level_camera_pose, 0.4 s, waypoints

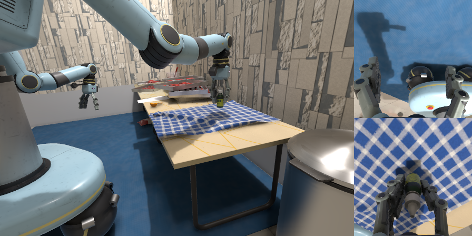R 171 189 742, -1 100 1, 88 1 -47, 28. L -531 250 1001, -11 97 -21, 88 0 -48, 104. Camera 582, -2 32 95, 100 7 0
R543547436499600501588501453028 L367562500489597479588500452104

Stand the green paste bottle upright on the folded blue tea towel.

R549554432500600501588500453019
